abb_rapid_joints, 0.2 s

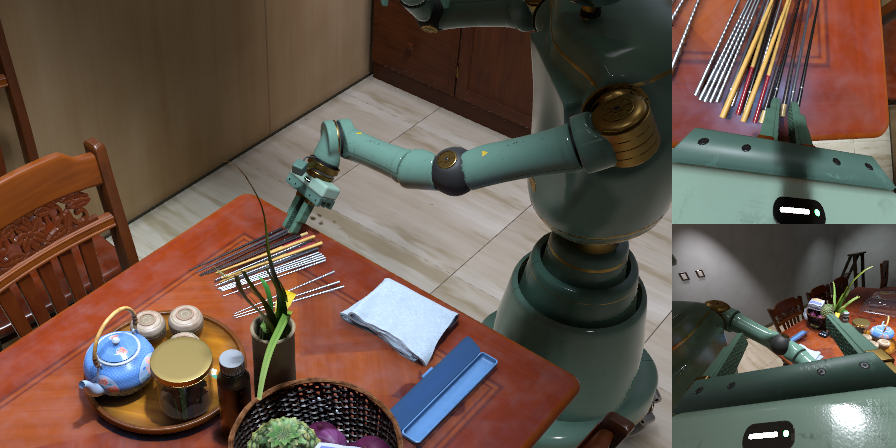R joints 68 40 -21 118 -77 74 -50, 418 -84 468, -6 100 -7, 99 7 11, 110. L joints 74 -9 -75 42 51 -96 -63, 668 35 19, 48 33 -81, 54 -84 -2, 13. Torso joints 255. Camera 710 1598 1317, -7 -77 -64, -100 8 1
T_ROB_R: MoveAbsJ [68.0,39.6,-20.7,117.5,-77.1,73.8,-50.4], vmax, fine, tool0;
T_ROB_R: g_MoveTo 110.0;
T_ROB_L: MoveAbsJ [74.2,-9.0,-74.7,41.8,51.0,-96.1,-63.5], vmax, fine, tool0;
T_ROB_L: g_MoveTo 13.1;
Set_torso [255.3];

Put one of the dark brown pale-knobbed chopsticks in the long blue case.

T_ROB_L: MoveAbsJ [74.1,-8.7,-74.8,42.2,50.8,-95.7,-63.3], vmax, fine, tool0;
T_ROB_L: g_MoveTo 0.0;
